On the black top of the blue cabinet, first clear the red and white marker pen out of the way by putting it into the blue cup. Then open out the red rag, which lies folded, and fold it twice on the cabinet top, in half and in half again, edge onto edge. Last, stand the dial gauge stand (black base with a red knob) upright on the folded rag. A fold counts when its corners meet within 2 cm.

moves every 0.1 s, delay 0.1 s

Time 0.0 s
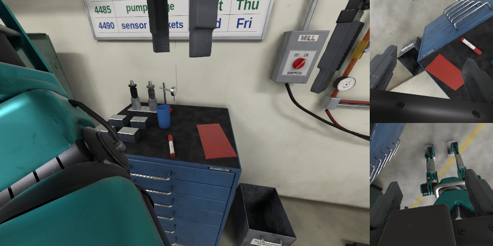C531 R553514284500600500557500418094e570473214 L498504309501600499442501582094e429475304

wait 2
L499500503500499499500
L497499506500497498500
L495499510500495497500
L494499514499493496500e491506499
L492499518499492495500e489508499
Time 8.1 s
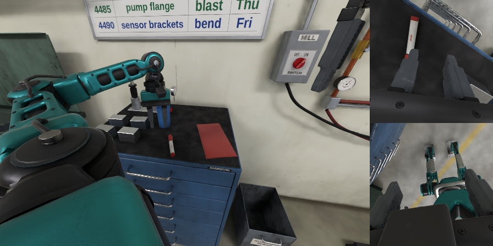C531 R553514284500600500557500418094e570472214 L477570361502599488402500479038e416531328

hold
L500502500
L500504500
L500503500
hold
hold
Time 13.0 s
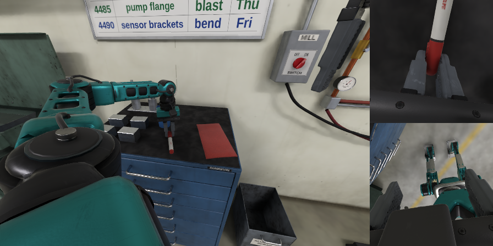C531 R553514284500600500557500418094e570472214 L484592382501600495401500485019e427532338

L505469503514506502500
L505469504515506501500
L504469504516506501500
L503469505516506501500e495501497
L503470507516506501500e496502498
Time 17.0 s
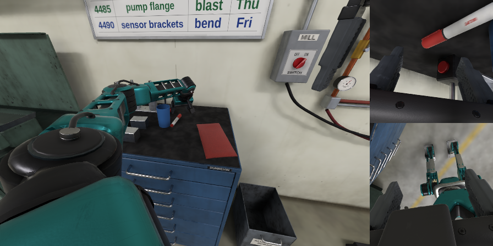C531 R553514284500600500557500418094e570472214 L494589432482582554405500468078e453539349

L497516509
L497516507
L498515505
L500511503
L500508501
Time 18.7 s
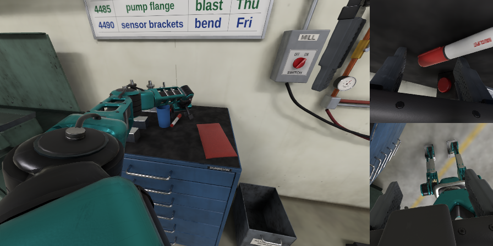C531 R553514284500600500557500418094e570472214 L493598436482582554405500468066e456542350

L500500500500500500497
hold
L500500500500500500497
hold
L500500500500500500497
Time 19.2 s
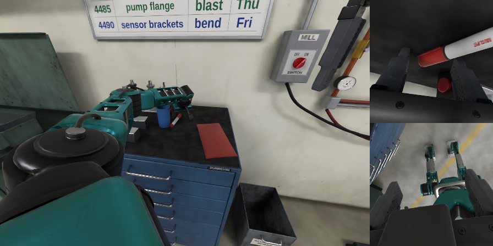C531 R553514284500600500557500418094e570472214 L493598436482582554405500468060e456542350

hold
L500500500500500500497
hold
L500500500500500500497
hold
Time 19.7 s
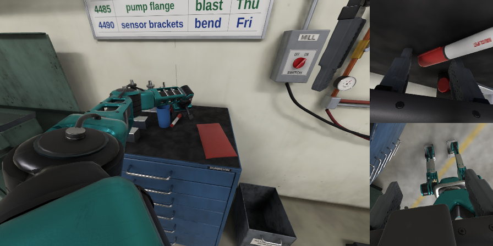C531 R553514284500600500557500418094e570472214 L493598436482582554405500468051e456542350

L500500500500500500497
hold
L500500500500500500497
hold
L500500500500500500497
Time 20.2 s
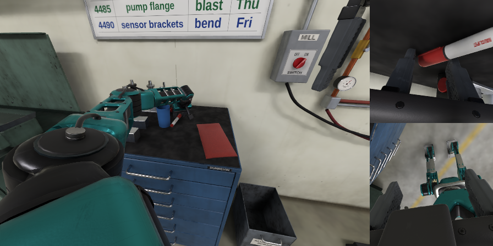C531 R553514284500600500557500418094e570472214 L493598436482582554405500468045e456542350

hold
L500500500500500500497
hold
L500500500500500500497
hold
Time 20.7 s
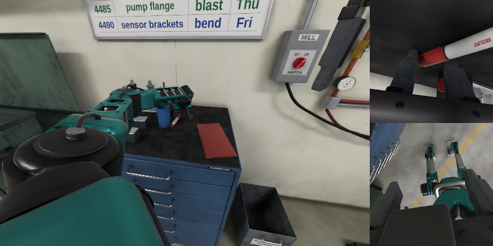C531 R553514284500600500557500418094e570472214 L493598436482582554405500468037e456542350

L500500500500500500497
hold
L500500500500500500497
hold
L500500500500500500497
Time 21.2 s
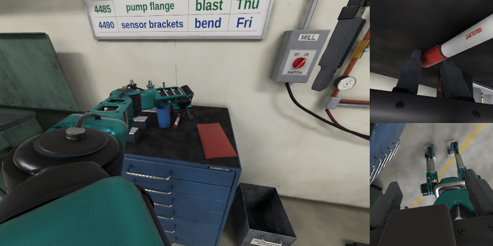C531 R553514284500600500557500418094e570472214 L493598436482582554405500468030e456542350

hold
L500500500500500500497
hold
L500500500500500500497
hold
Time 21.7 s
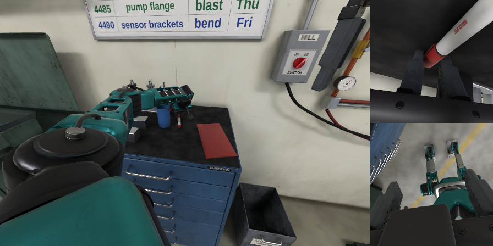C531 R553514284500600500557500418094e570472214 L493598436482582554405500468022e456542350

L500500501500500500497
hold
L500500500500500500497
hold
L500500500500500500497
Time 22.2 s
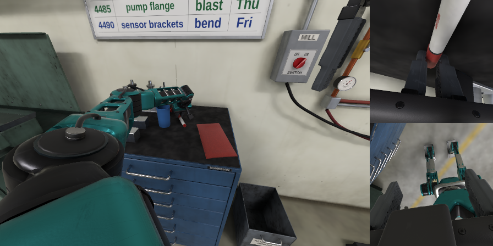C531 R553514284500600500557500418094e570472214 L493598436482582554405500468017e456542350

L500500500500500500497
L500500500500500500497
L500500500500500500497
L500500500500500500497
L500500500500500500497
L500500500500500500497
L500500500500500500497
L500500500500500500497
L500500500500500500497
L500500500500500500497
L500500500500500500497
L500500500500500500497
L500500500500500500497
L500500500500500500497
L500500500500500500497
L500500500500500500497
L500500500500500500497
L501499497500500500497
L504499491500500500497
L507499484
L509498477
L510498472
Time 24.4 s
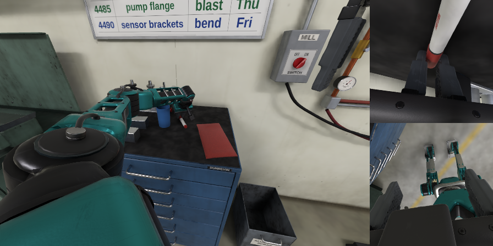C531 R553514284500600500557500418094e570472214 L495598431482582555405500469017e452541349

L511499467
L510500464500502500500
L507500463500505500500
L504501463499508500497
L501501463499511500497
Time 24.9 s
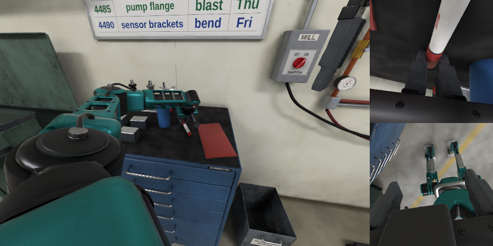C531 R553514284500600500557500418094e570472214 L500597412485582556404500474017e443539346

L499501464499512500497
L498502468500511500497
L498503474500508500500
L498502482499504500500
L499501490
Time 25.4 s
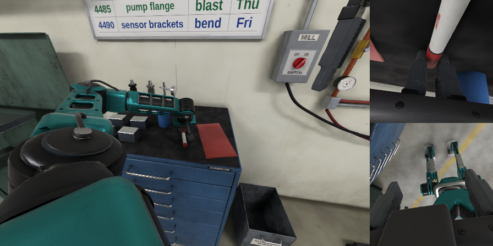C531 R553514284500600500557500418094e570472214 L499598395496582558400500492017e433535342

hold
hold
L500500500
hold
L500500500500500500513
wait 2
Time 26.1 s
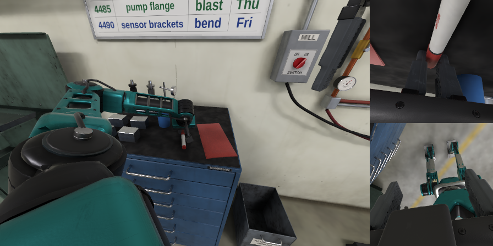C531 R553514284500600500557500418094e570472214 L499598393495582557400500492020e433535342

hold
hold
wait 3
L500500499498500500500
L500501498494500500500
L500501497490500499500
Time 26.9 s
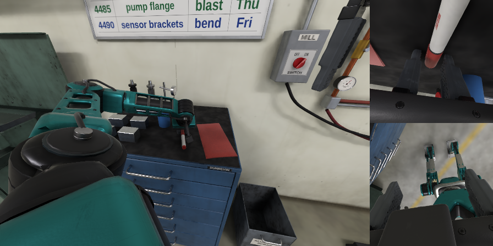C531 R553514284500600500557500418094e570472214 L499598393495583555400500492030e433535342

L500501496486500499500
L500501495484500499500
L501501495483500498500
L500501497483500498500
L500502499483500499500
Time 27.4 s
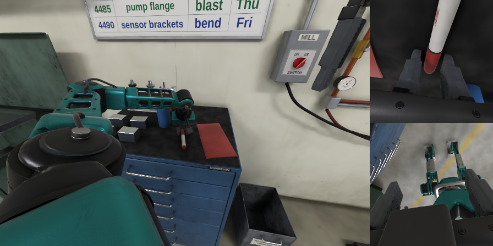C531 R553514284500600500557500418094e570472214 L499599390498596529400500492030e435535343

L500502500483500499500
L500502501484500498500
L500502501486500498500
L500502501488500499500e513500507
L500501501492500500500
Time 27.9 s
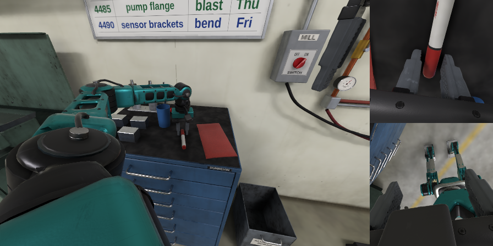C531 R553514284500600500557500418094e570472214 L499600391500600500400500492030e442537346

L501500501497500500500
hold
hold
L499500502500500500497
L499500503500500500497
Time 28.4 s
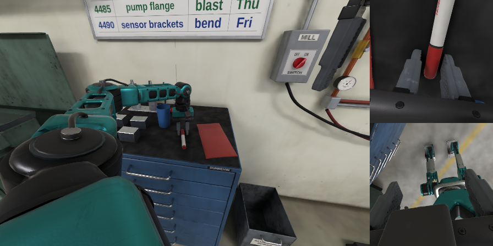C531 R553514284500600500557500418094e570472214 L499600391500600495400500492030e443537347

hold
L500500500500500500497
L500500500
L500500500500500500497
hold
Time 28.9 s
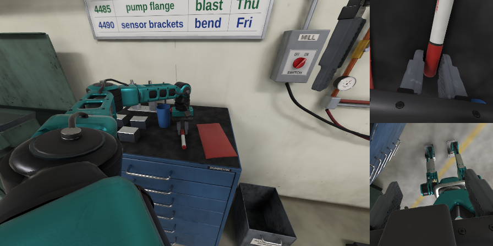C531 R553514284500600500557500418094e570472214 L499600392501600495400500492021e443537347

L500500500500500500497
hold
L500500500500500500497
hold
L500500500500500500497
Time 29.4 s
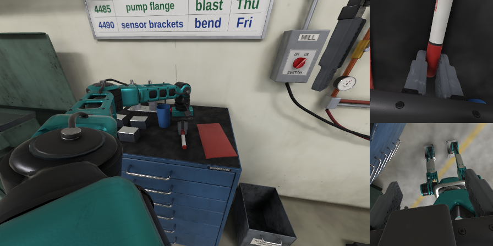C531 R553514284500600500557500418094e570472214 L499600392501600495400500492018e443537347

L500499500501500500497
L500493500501500500497
L500485501502501500497
L501478501505502500497
L502474501508502501497
L502472501511503501497
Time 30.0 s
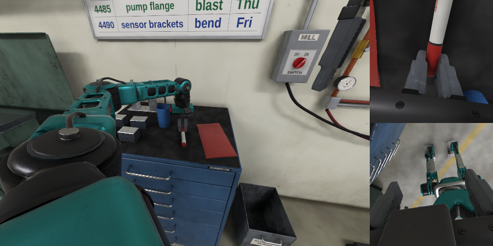C531 R553514284500600500557500418094e570472214 L499593392500600501400500494017e441535346

L502471501513504500497
L502471502514505500497
L502472503515504501497
L501473503514504500497
L499473503514504499497
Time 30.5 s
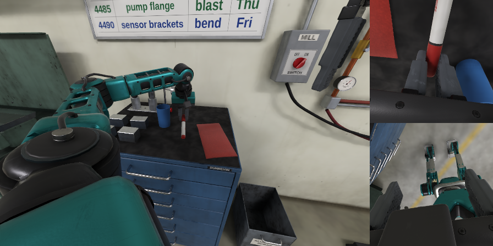C531 R553514284500600500557500418094e570472214 L501577393501596527400500502017e435532343

L498474504514505499497
L498474505514505500497
L498475506514504499497
L496476506514504499500
L494476507514504498500
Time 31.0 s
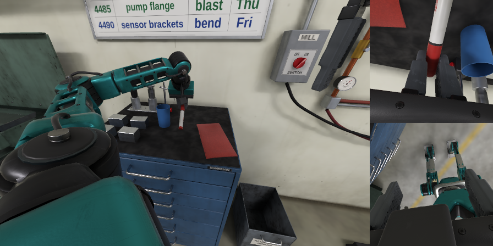C531 R553514284500600500557500418094e570472214 L499562396506586551401500511017e429531339

L493477508514504498500
L492478509514505498500
L491478509514505498500
L489479510514504497500
L488481512514504497500
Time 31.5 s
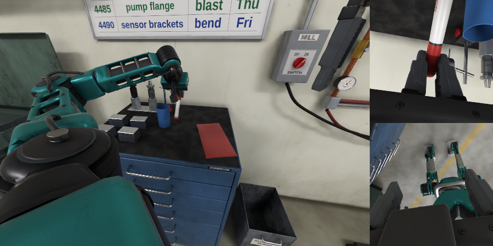C531 R553514284500600500557500418094e570472214 L495550400514568572402500519017e420530332

L487482513514504497500e482503484
L486483513513504497500
L488486511511504498500
L491489508508503498500
L496494504505501499500
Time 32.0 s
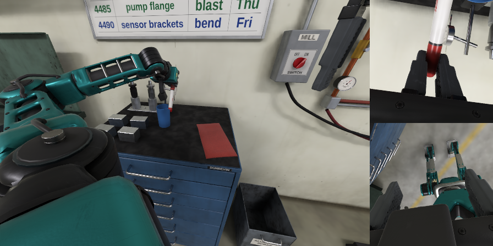C531 R553514284500600500557500418094e570472214 L488541407523549584404500527017e412530325

hold
L500500500
hold
L499500501
L494500505503501499500
L489499510506502498500
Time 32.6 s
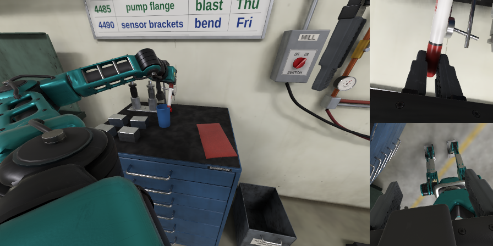C531 R553514284500600500557500418094e570472214 L487539408524546586404500527017e411530323

L484499515510503496500
L481499519512504496500
L480502518512504496500
L481507515511504496500
Re500500501 L486519509508503498500e494515490
